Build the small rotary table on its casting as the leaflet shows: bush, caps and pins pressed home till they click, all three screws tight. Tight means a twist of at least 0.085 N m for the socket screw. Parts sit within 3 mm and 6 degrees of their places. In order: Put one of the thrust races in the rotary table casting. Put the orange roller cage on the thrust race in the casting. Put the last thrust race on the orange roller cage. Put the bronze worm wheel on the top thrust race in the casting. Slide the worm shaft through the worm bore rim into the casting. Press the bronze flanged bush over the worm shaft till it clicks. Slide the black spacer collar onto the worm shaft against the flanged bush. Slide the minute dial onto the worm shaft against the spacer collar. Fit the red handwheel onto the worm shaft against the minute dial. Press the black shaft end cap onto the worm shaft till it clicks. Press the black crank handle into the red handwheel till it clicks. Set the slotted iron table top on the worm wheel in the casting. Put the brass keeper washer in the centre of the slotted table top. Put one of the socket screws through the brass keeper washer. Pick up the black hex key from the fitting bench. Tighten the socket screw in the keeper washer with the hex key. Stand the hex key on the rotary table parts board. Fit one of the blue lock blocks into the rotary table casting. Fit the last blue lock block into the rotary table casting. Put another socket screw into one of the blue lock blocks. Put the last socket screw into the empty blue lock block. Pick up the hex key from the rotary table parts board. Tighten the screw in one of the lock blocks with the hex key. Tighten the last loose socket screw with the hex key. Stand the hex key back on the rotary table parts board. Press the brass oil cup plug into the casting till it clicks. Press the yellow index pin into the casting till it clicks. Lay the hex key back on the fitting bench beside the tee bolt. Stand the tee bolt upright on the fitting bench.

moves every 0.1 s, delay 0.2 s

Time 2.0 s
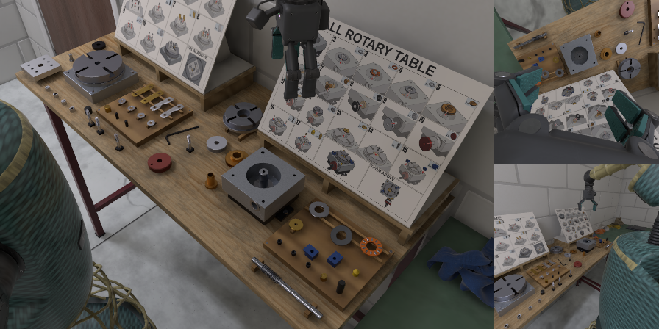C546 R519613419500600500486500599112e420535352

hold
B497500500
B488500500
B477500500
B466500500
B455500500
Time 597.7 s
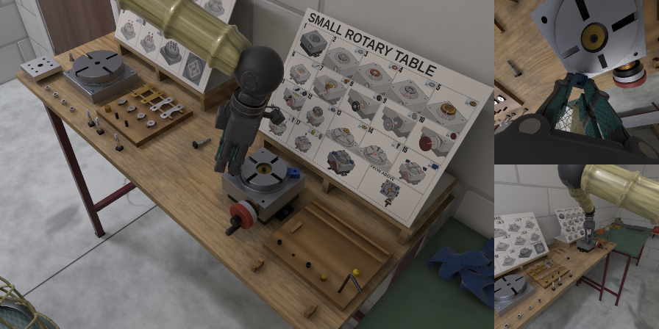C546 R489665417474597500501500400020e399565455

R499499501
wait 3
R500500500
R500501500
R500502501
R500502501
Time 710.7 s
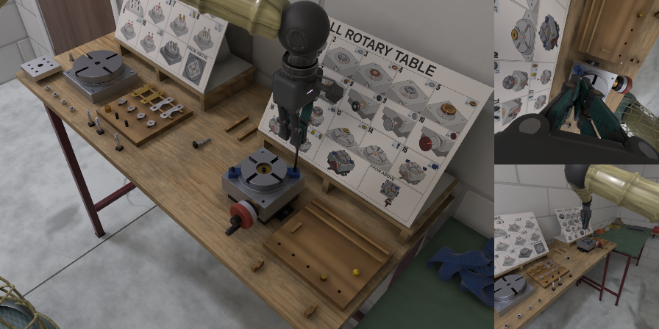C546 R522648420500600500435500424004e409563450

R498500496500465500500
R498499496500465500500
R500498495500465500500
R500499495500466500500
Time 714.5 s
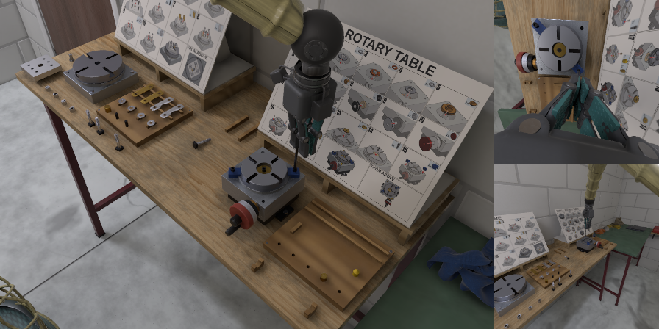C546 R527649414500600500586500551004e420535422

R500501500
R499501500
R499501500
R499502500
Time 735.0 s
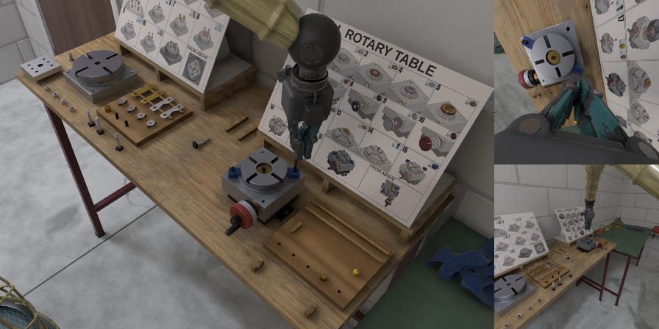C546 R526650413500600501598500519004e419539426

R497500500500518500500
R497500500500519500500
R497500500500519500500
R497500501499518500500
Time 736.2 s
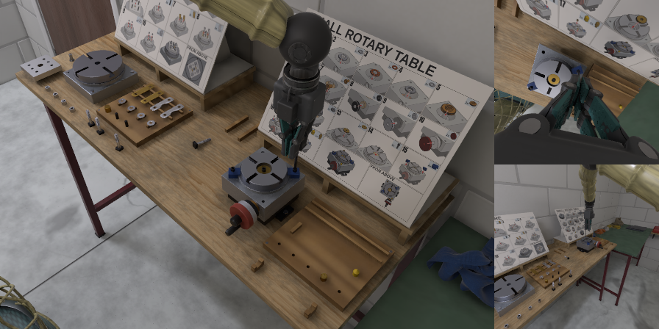C546 R523650414500600500579500439004e413547438

R499500502499509501500
R499500501499506501500
R499500500500503500500
R499500498
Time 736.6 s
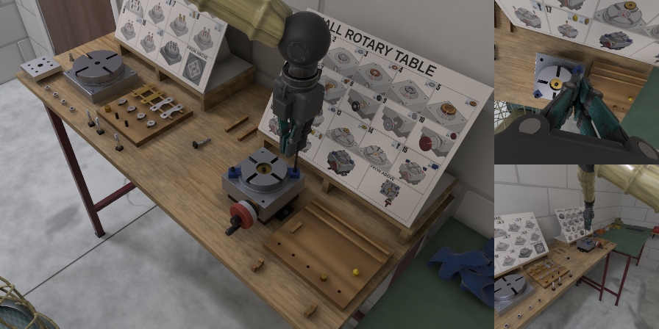C546 R522650415500600499567500426004e412550440

R499500500
hold
R500500500
R499500499500504500500
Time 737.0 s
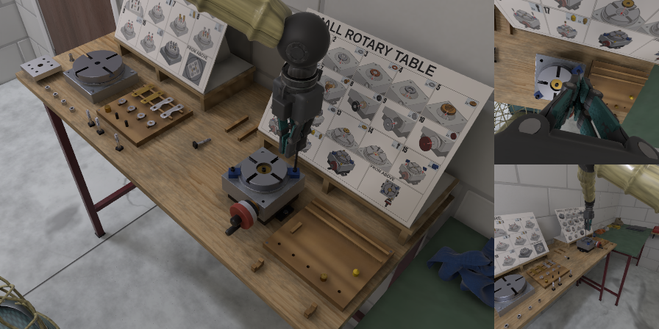C546 R522650414500600500566500425004e412550440

R498500501500509500500
R498500502499513500500
R499500502499517501500
R499500501500519501500
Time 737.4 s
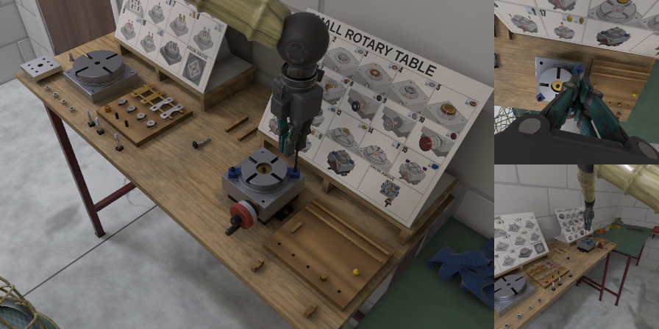C546 R522650415500600500559500419004e412550441

R498500502500519500500
R498500502500519500500
R499500503499519500500
R499500503499519500500
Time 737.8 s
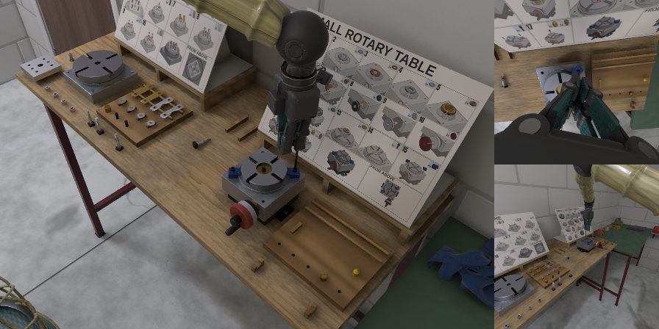C546 R521650416500600500534500406004e411553443

R499500502500519500500
R499500503500519500500
R499500502500518500500
R499500502500518500500
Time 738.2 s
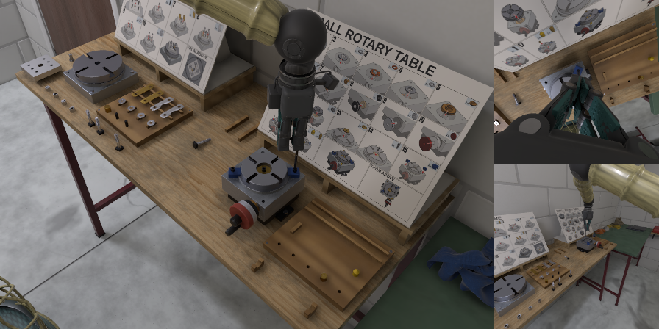C546 R521650417500600500505500400004e410557446

R500500502500519500500
R500500502500519501500
R501501502500518501500
R500501503499515500500
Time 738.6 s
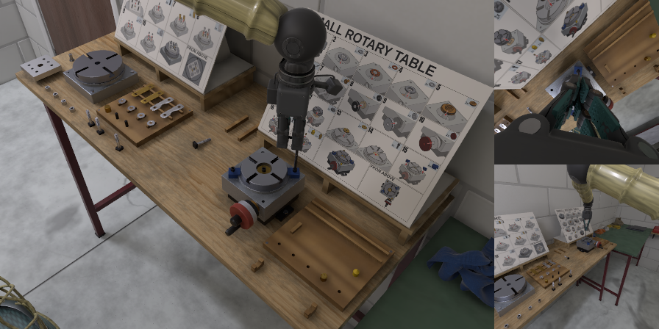C546 R521650418500600500477500403004e409560448

R499501502499511499500
hold
hold
hold
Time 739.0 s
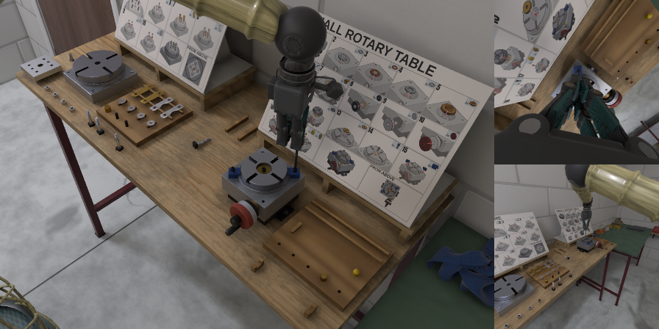C546 R521650419501600499458500409004e408563450

R500501500500504501500
R501501501500508501500
R501501501500512501500
R500501502500515500500
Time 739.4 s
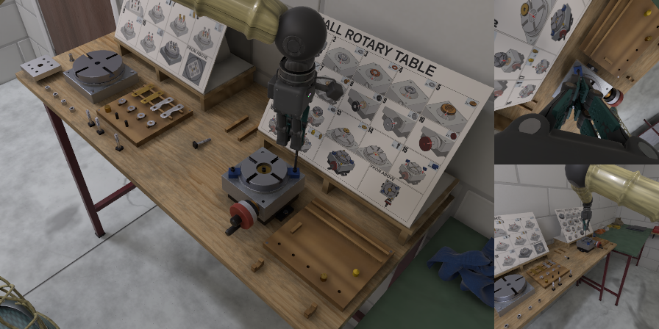C546 R521650419500600500454500411004e408563450

R501501502500517500500
R501501502500518500500
R501501501500518500500
R501501501500518500500
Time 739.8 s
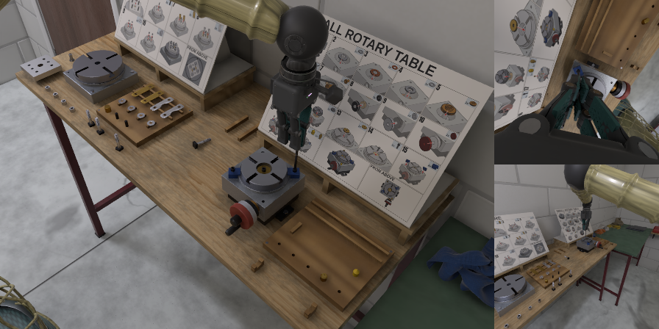C546 R522650420500600500435500424004e409565450

R501501501500518500500
R501501501500518500500
R502501502499518501500
R502501502499518501500
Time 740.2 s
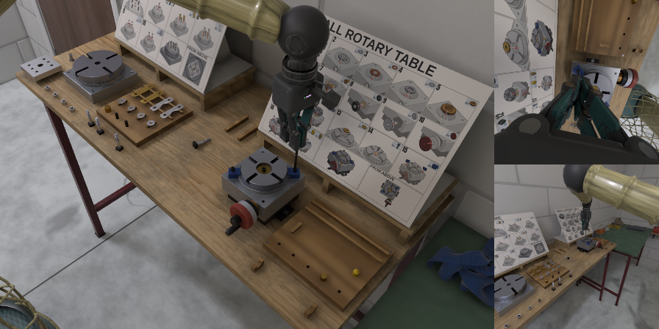C546 R523650420500600500417501445004e409567451

R502501501500518500500
R502501501500517500500
R501501500500514500500
R501501500500510500500
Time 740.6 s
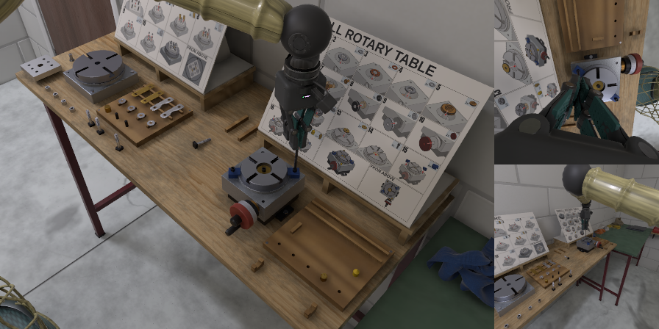C546 R524650421500600500405500469004e409570452

R500501500500505500500
hold
hold
R500501500500504500500
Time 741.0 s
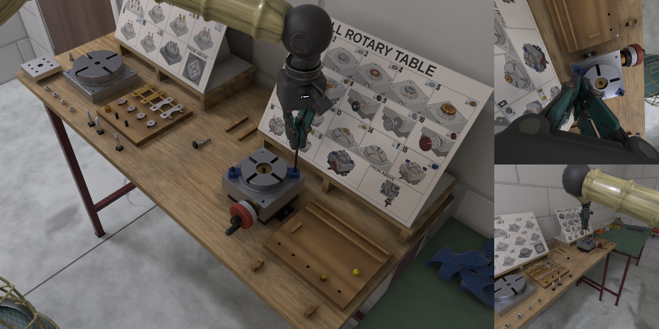C546 R524650421500600500402500481004e410571452

R500501500500508500500
R502501500500512501500
R502501500500516501500
R502501500500517500500
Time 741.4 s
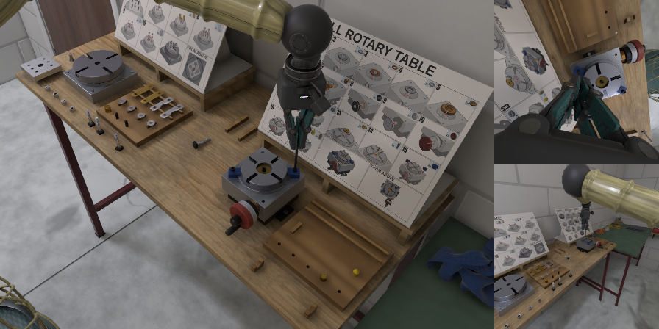C546 R524650421500600500401500489004e409572453

R502501500500518500500
R502501499500518500500
R502501499500518500500
R502501499500518500500
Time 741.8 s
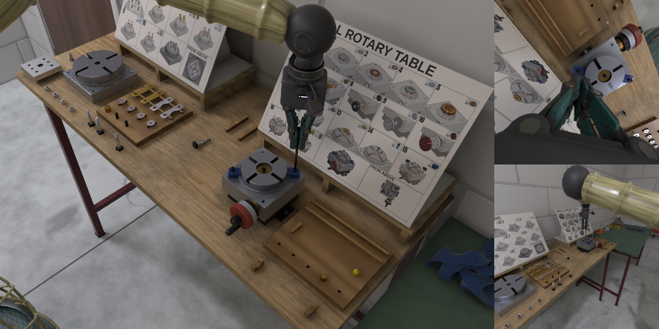C546 R525650421500600500401500515004e411574453

R502501499500518500500
R501501499500518500500
R501501499499518500500
R501501499499517500500
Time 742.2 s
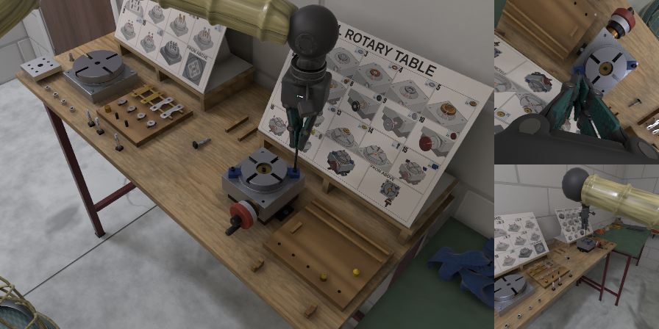C546 R526650421500600500409500541004e411576453

R502501499500517501500
R502501498500514501500
R500501499500510500500
R500501500500505500500
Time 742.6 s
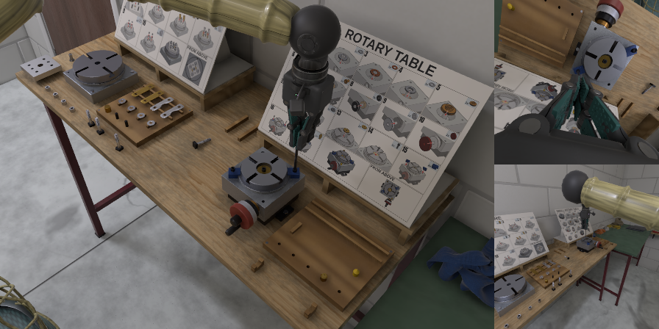C546 R527650420500600500423500563004e412578453

R500501499
R500501500
hold
hold
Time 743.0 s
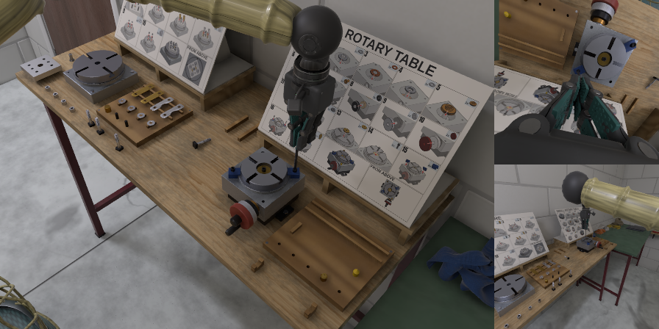C546 R528650420500600500427500568004e413578453

R500501499500503500500
R500501498500508500500
R500501499500512500500
R501501499499516500500
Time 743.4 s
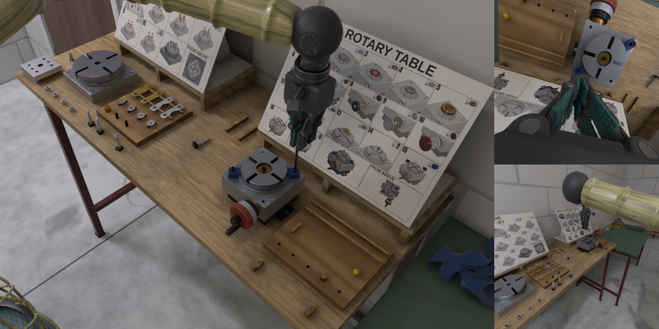C546 R528650420500600500429500571004e413578453

R500501499499517500500
R500501498500518500500
R500501498500518500500
R500501498500518500500
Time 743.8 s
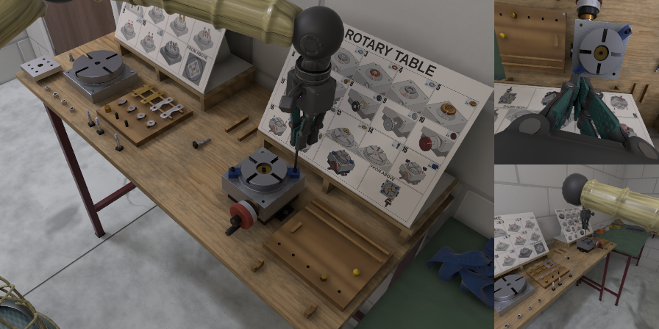C546 R528650419500600500448500585004e413580453

R500501498500518500500
R500501498500518500500
R500501498500518501500
R500501498500518501500
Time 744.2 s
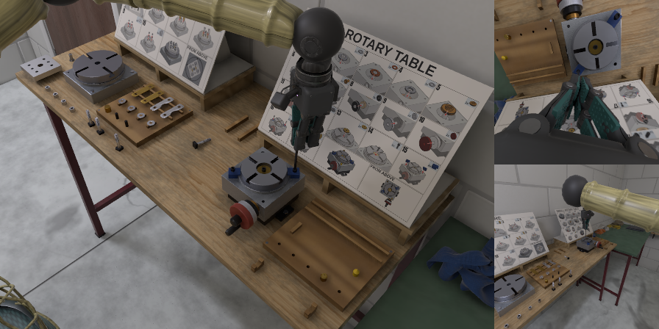C546 R529650418500600500473500596004e413581453

R500501498500518500500
R500501498500517500500
R499501498500514500500
R499501499500510500500
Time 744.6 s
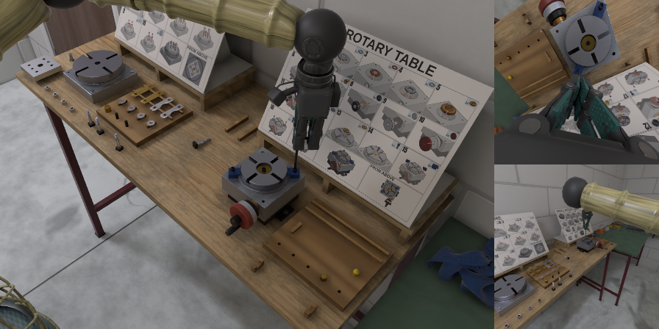C546 R529650417500600500500500600004e414582453

R499501499500505500500
hold
R500501499
hold
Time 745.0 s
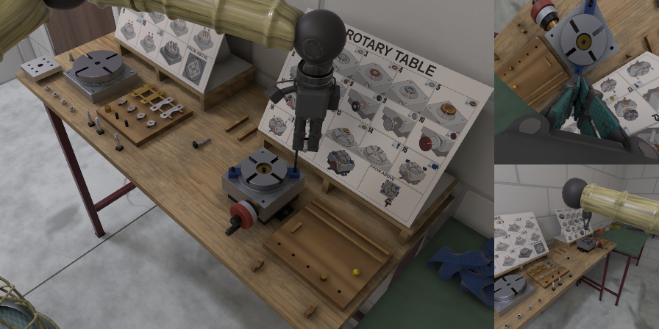C546 R529650417500600500512500599004e414583453

hold
hold
R500500501499498500500
R500499501499497500500
R500498500500496500500
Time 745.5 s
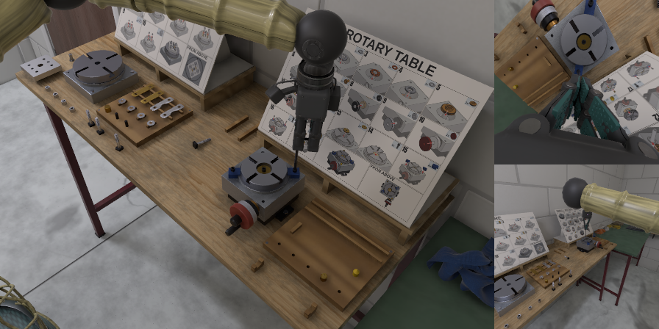C546 R529650417500600500512500599004e415583453

R499496500500496499500
R498496501500496499500
R499497501500497500500
R500498501500498500500
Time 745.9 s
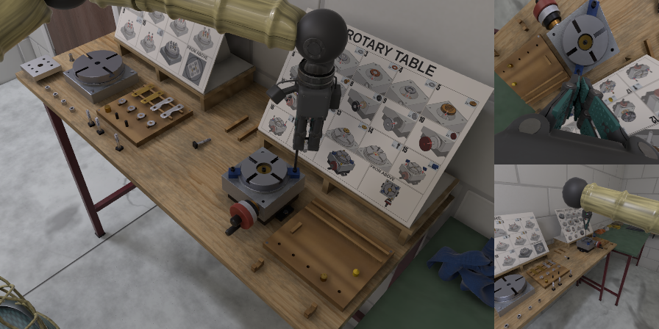C546 R529650417499600500507500600004e414582453

hold
hold
hold
R499500501500496500500
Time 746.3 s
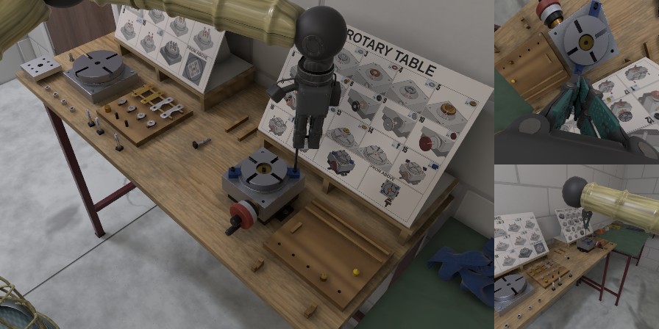C546 R529649417500600500504500600004e414582453

R499500502500491500500
R499499502500484500500
R499499503500478500500
R499499504500472500500
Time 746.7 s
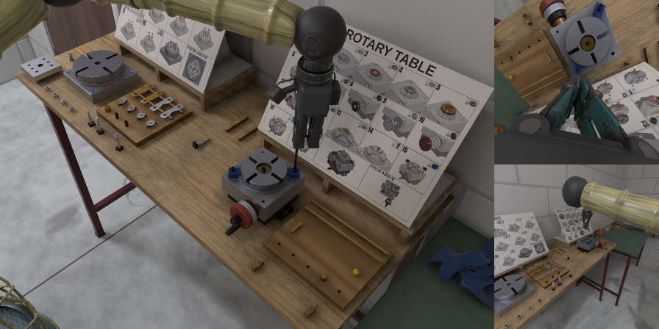C546 R529649418500600500494500600004e414582453

R498499505500467500500
R497499504500466500500
R497499503500465500500
R496499503500466500500
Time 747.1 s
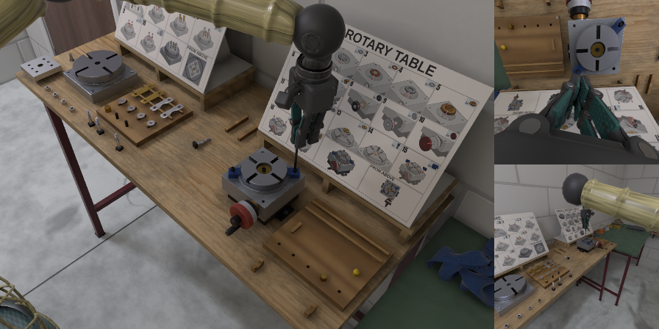C546 R528649419500600500451500587004e413579453

R496500503500466500500
R496500503500465500500
R495499502500465500500
R495499501500466500500
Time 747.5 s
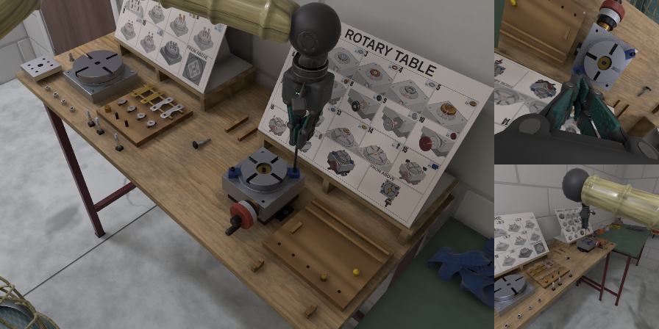C546 R527649421500600500414500551004e412576453

R495499501500466500500
R495499500500465500500
R495499499500466500500
R495499499500465500500
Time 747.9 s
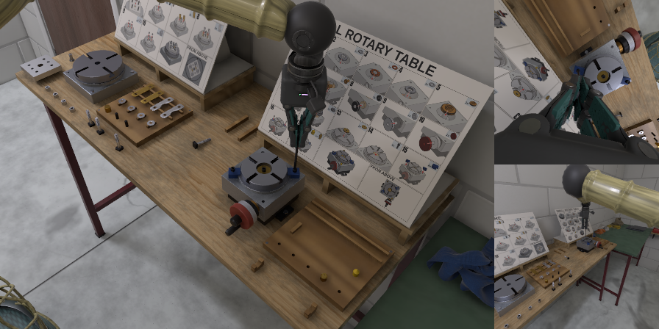C546 R525649421500600500400500501004e410572452

R495499499500465500500
R495500498500465500500
R496499497500466500500
R497499497500466500500
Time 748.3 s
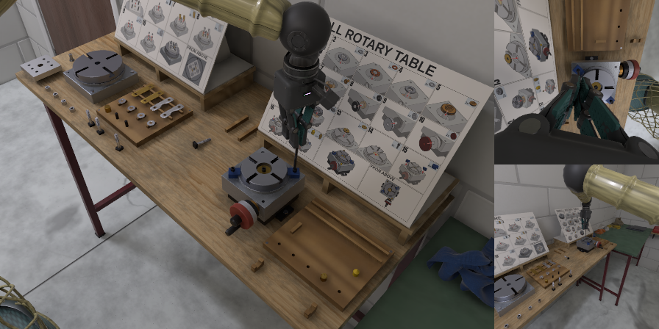C546 R523649421500600500414500449004e409567451

R497499496500465500500
R497500496500465500500
R498499496500466500500
R498499496500466500500
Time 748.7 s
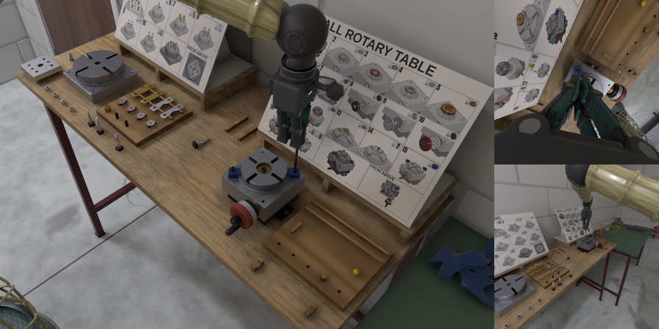C546 R521649419500600500451500413004e409562449

R498499496500465500500
R499499495500465500500
R500500495500465500500
R501499495500466500500
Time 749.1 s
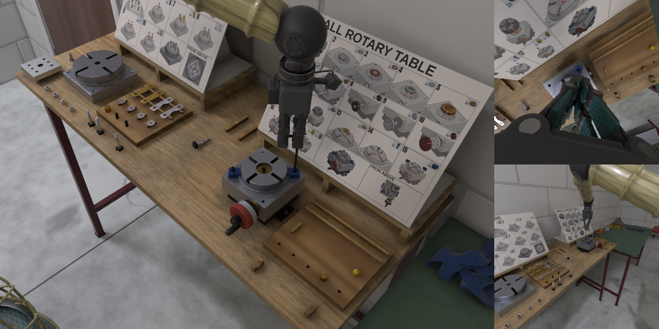C546 R521649417500600500502500400004e409557446

R501499496500465500500
R502499496500465500500
R503499497500465500500
R503500497500465500500
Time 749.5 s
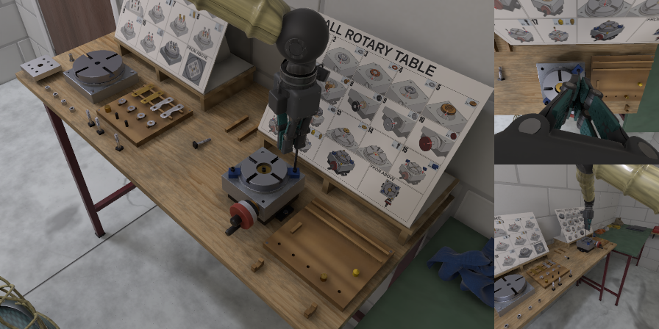C546 R521649415500600500552500415004e411551442

R503500497500465500500
R503499498500466500500
R504499498500466500500
R504499499500465500500
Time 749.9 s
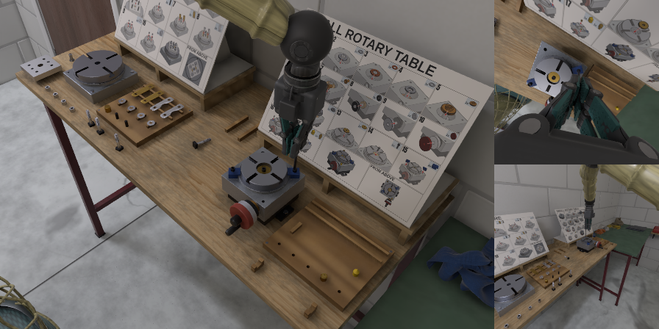C546 R523649414500600500588500452004e414546436

R505499500500465500500
R505499500501465500500
R504499500501467500500
R503499501500470500500
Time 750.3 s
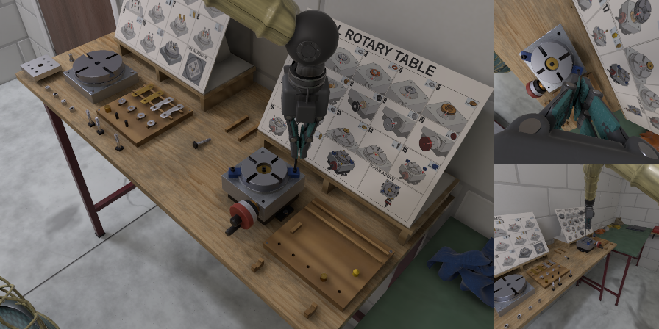C546 R525649413500600500600500504004e417541430

R503499501500474500500
R502500502500481500500
R501500501500489500500
R499499500500495499500
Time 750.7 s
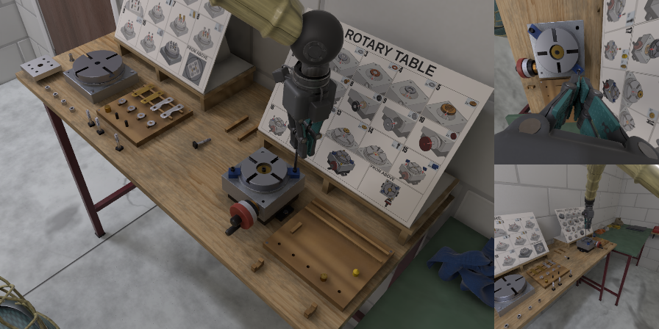C546 R527649414499600500589501545004e420537423

R499499499
R499499500500500500500
R500499501
hold
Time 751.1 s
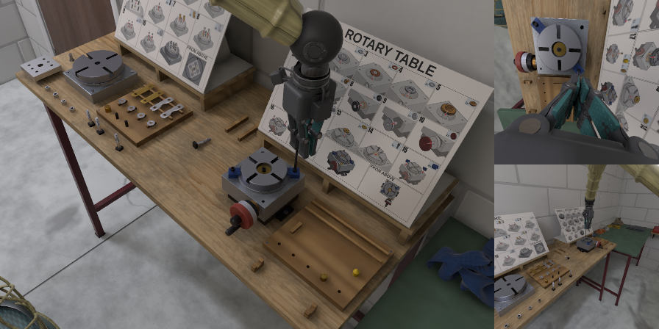C546 R527649413500600500586500551004e420536422

hold
hold
hold
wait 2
R499500501
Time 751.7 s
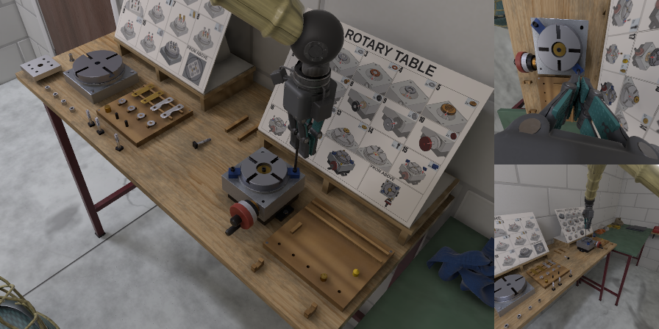C546 R527649414500600500586500551004e420536422

hold
R499500501
hold
R499501500
R499501500
R499501500
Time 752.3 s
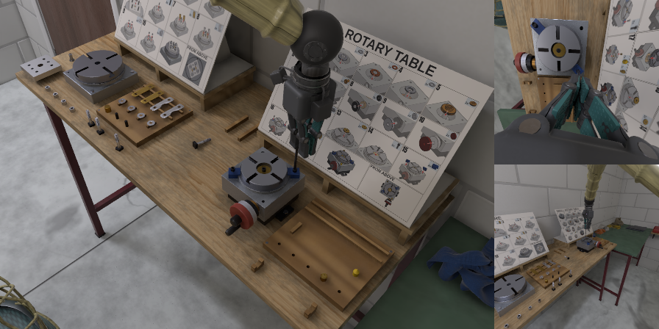C546 R527649414500600500586500551004e420536422

R499502501
hold
R499503501
R499504501
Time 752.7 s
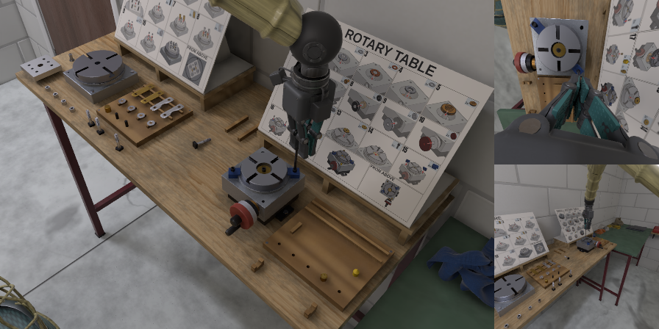C546 R527650414500600500586500551004e420536422

R500504500
hold
hold
R499502501
